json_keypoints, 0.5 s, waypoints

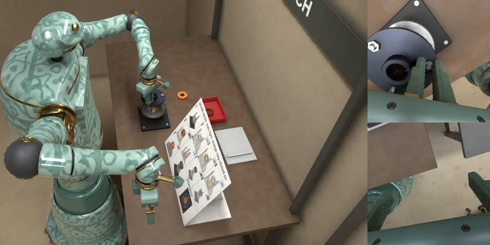R 330 -464 320, 0 0 -100, 0 -100 0, 110. L 361 139 160, 0 1 -100, -73 -69 0, 12. Base. Camera 322 -1011 1290, 12 66 -74, 99 -12 5
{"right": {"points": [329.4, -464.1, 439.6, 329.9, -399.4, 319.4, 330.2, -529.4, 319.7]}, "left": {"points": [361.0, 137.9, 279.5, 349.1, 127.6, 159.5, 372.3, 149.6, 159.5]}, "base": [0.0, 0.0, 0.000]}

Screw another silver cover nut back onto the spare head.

{"right": {"points": [329.2, -464.7, 439.3, 329.6, -399.9, 319.2, 329.9, -529.9, 319.4]}, "left": {"points": [361.6, 137.7, 279.3, 348.3, 142.4, 159.4, 373.0, 133.1, 159.2]}}
